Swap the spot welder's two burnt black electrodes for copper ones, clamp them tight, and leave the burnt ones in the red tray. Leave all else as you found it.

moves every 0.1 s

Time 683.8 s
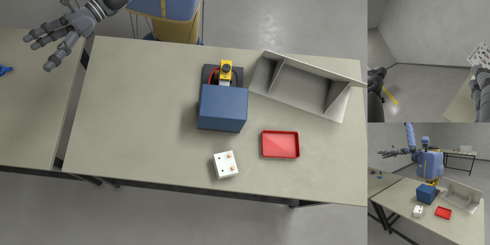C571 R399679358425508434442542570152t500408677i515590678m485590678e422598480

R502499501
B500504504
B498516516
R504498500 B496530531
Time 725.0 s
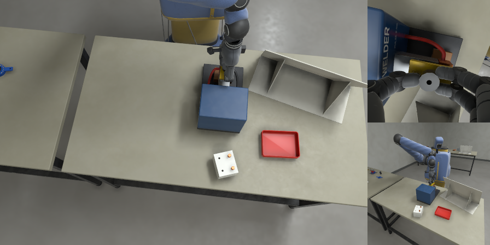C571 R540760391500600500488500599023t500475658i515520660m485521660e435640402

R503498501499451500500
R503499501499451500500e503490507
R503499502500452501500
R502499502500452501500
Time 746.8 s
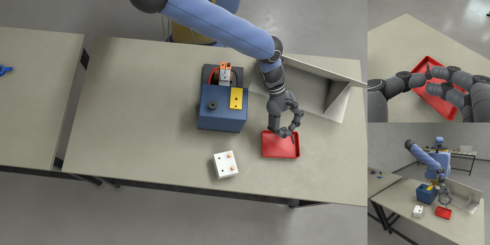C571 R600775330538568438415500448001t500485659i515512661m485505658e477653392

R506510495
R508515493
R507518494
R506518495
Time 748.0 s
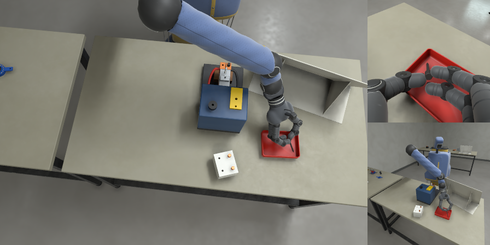C571 R603790326538568438415500447002t500484659i515513661m485505658e483665386

R500499501t500496500i500504500m500504500
Rt500495500i500504500m500505500
Rt500494500i500507500m500512501
Rt500497499i500505499m500511501
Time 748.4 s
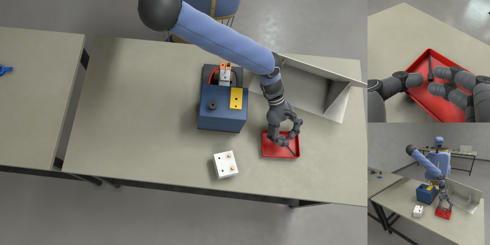C571 R603790326538568438415500447013t500479659i515517661m485511659e483665386

Rm500509501
Rt500501500
Rm500502501
hold
hold
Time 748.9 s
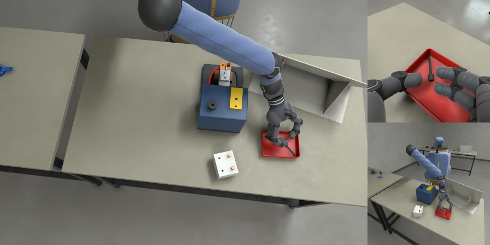C571 R603790326538568438415500448020t500478659i515520660m485520660e483665386

R501491501
R500482503t500501500e498489506
R496473507502501501500t500503499i500498499m500498499
R492468513504501501500t500501500i500499500m500499500
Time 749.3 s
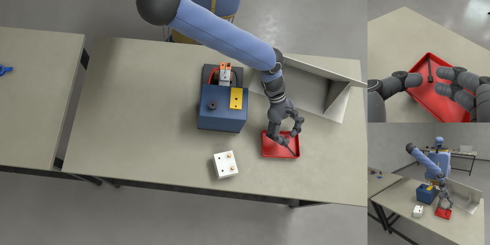C571 R602784327538569438415500448018t500479659i515520660m485520660e481660388

R487463519506502501500i500499500m500499500
R481461524508503502500
R479460528509503503500
R478459530510503503500e477470519
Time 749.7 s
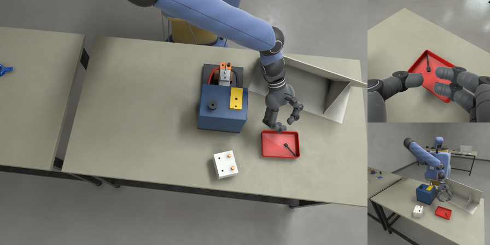C571 R595768337534576444413504451017t500480659i515519660m485519660e471648395

R478460531510504503500
R477460531510504503500
R477461532510504504500
R477460531511504504500
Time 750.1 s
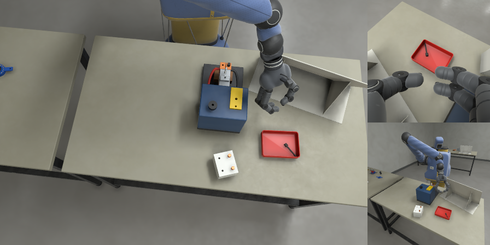C571 R584751350529584453410507457017t500480659i515519660m485519660e461636404

R478461532511504504500e480478521
R477462532510504504500e481478522
R475466534510504504500e480482520
R474472537510504504500e479485518
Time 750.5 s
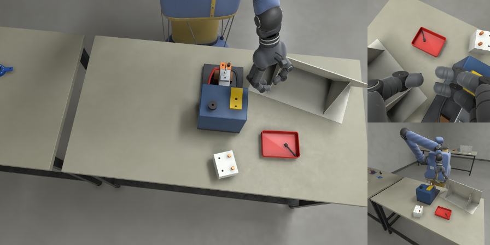C571 R574736364523591464407508463017t500480659i515519660m485519660e451626413

R471478538510505505500
R470482540510505505500
R470487541510504505500
R471492540510504505500
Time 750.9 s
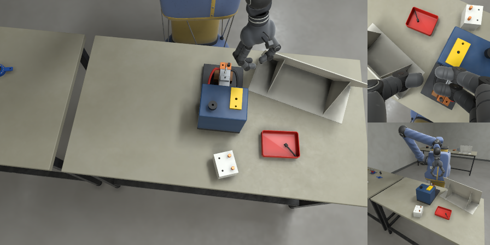C571 R560728381515596475405508471017t500480659i515519660m485519660e441621421

R475503535510505505500e485499505
R478516530510505505500e491504497
R482531525510504505500e497511487
R486542521510504505500e502517479
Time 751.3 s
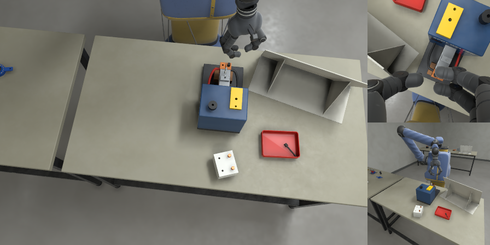C571 R550734394508599487403505478017t500480659i515519660m485519660e436622420

R488546518509504505500
R490542516508504505500
R492533514506503504500
R494523510504502503500
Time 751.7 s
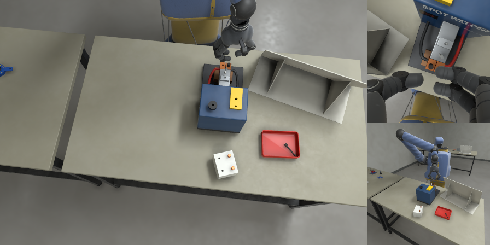C571 R545752401501600498401501484017t500480659i515519660m485519660e439630411

R497511506
hold
hold
R501499501
R501500501
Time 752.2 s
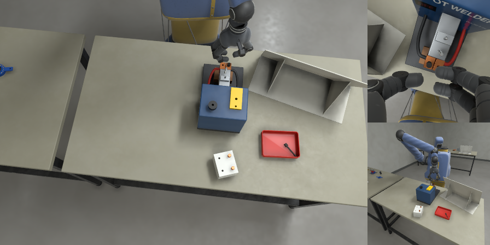C571 R543755402500600500401500485017t500480659i515519660m485519660e439632409

R501505500
R501511500
R501516501e502508492
R501517501e502509491
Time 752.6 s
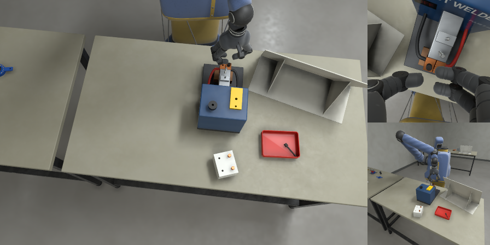C571 R544760402500600500401500485017t500480659i515519660m485519660e440634407

R501516501e502509491
R501515501e502509491
R501512501e501508492
R501509501e500506494
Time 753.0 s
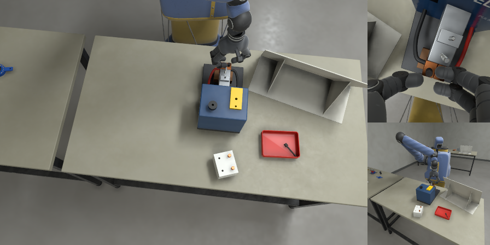C571 R543767402500600500401500485017t500480659i515519660m485519660e442637404

R501506501e500505496
R501504501e499504497
R501502501e499503497
Rt500503500i500496500m500496500e499502498
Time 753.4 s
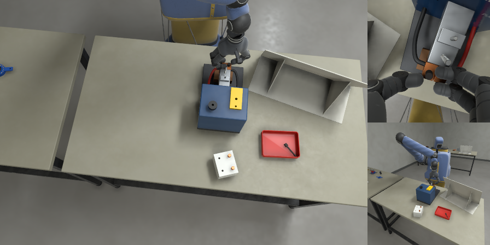C571 R543769402500600499401500485017t500480658i515519660m485519660e442638403

Rt500504500i500495500
Rm500496500
R501500501t500503501i500496501m500496501
Rt500503501i500496501m500496501
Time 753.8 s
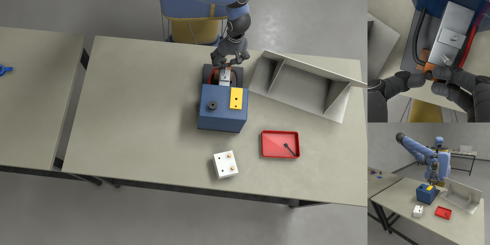C571 R544769402500600499401500485008t500484658i515514659m485515660e442638403

Ri500499501m500496501
Rt500498500i500501500m500495500
Rm500495500
Rt500501499i500498499m500500499
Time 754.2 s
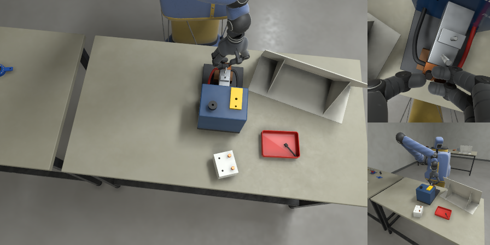C571 R543769402500600499401500485005t500484658i515514660m485509660e442638403

Rt500504498i500496499m500501499
Rt500506498i500495499m500499498
hold
hold
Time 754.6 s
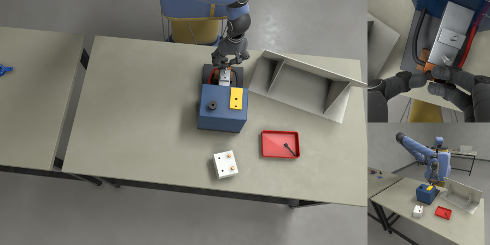C571 R544769402500600499401500485003t500485658i515514660m485508658e442638403

Rm500498499
hold
Rm500499500
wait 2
R500499501
R500496501
R501492501t500505498i500494498
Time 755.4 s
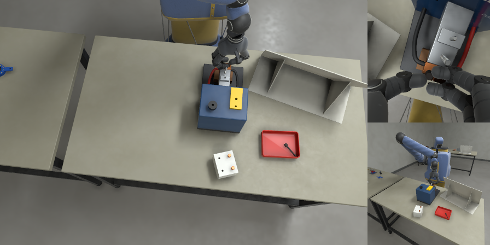C571 R543768402500600499401500485002t500485658i515513660m485507658e442638403

R501489501
R501488501
R501488501
R501489501
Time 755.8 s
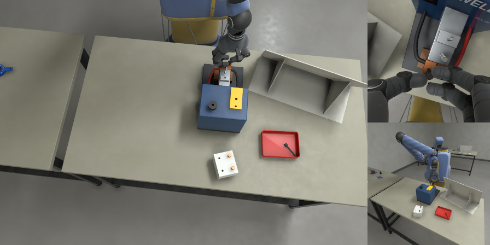C571 R543764402500600499401500485002t500486658i515514661m485507658e441636405

R501491501i500493497m500499500
hold
hold
hold
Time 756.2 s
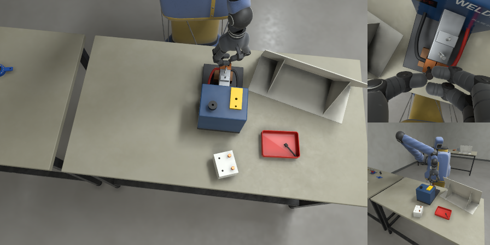C571 R543762402500600500401500485001t500486658i515514661m485506658e440635406

R501490502
R501481502t500504498e494491509
R501473502i500494497m500501500e493487513
R501468501e493487514
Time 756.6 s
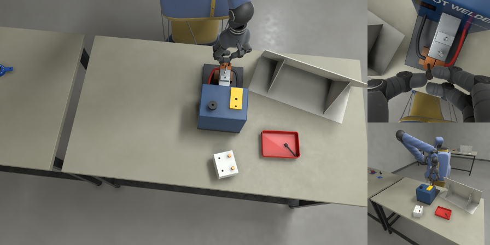C571 R543755402500600499401500485001t500486659i515514661m485506658e439631410

R503465497500500499500t500503498e493486516
R506464494498499499500e495486516
R511463488496498498500e498486516
R516465482494496497500t500503499m500500501
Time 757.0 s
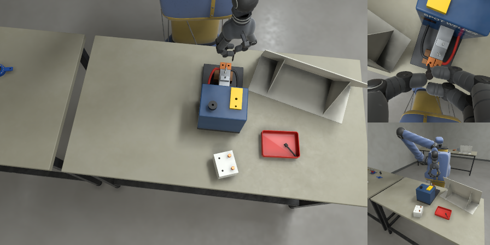C571 R546740399503600497401502483002t500486659i515514661m485507658e437625417

R520473475491495496500
R524483470490495495500
R526495466489495494500
R528506463489494494500e512506491
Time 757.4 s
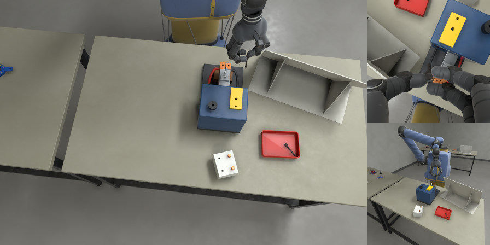C571 R555732385510598484403506475002t500486659i515514661m485507659e440623419

R529515463488494495500
R530519463488495495500
R529523464488495495500
R527526464487494495500
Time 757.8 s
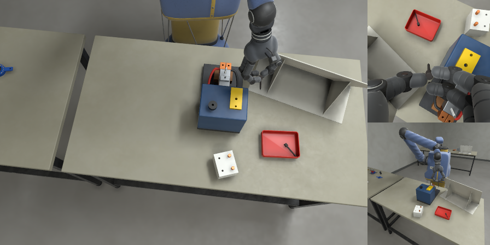C571 R568740368518594470406508466002t500486659i515514661m485507659e449627413

R526530466487494495500
R525533468487495495500e517521478
R525534468487495495500e519522478
R525534469487495495500e519525477
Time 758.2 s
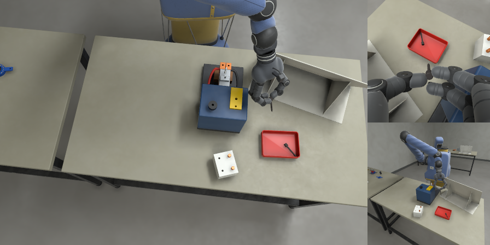C571 R579753353527586456410506458002t500486659i515514661m485507659e457635404

R525535468487495495500e520528477
R525535469487495496500e521530477
R523533471487496496500e520530478
R521530474488496497500
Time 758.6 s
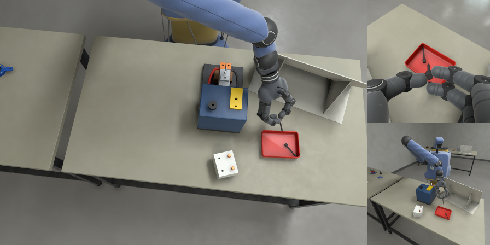C571 R589768339534576444413503451002t500486659i515514661m485507659e467646395

R517524480491497497500
R512517486493498498500
R506509494
hold
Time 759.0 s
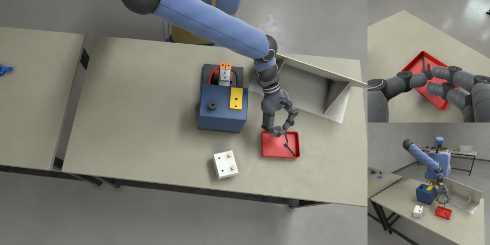C571 R595775331538569438415500448002t500486659i515514661m485507659e472653391

R501499501499500499500
hold
hold
R504505496
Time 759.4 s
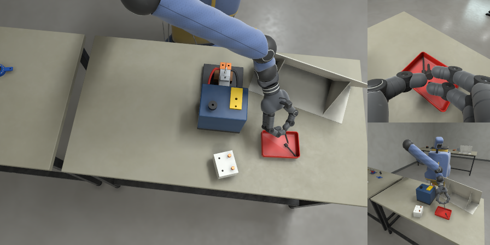C571 R595775331538568438415500448002t500486659i515514661m485507659e472654391

R508510491
R510514488
R509515488
R507516490
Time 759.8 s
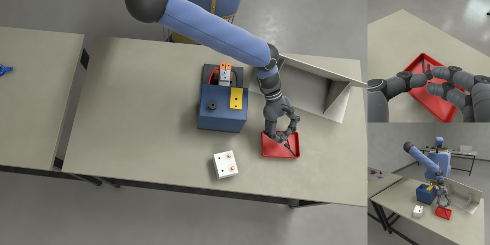C571 R598781326538569438415500448002t500486659i515514661m485507659e475659388

R506518493
R504516496
R502514500
R501510501e504507497
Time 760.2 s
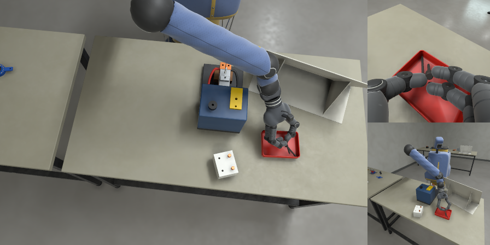C571 R599789324538569438415500448002t500486659i515514661m485507659e478665385

R501507501t500502499i500495498
R500503501t500501500i500498499
R500501501t500499500i500501500m500501500
Rt500498500i500502500m500503500
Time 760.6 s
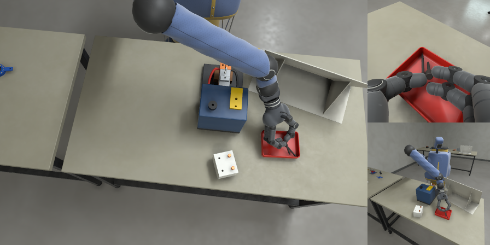C571 R599791324538568438415500448002t500485659i515514661m485507659e479666385

Rt500496500i500504500m500504500
Rt500495500i500505500m500505500
Rt500494500i500506500m500511501
Ri500504500
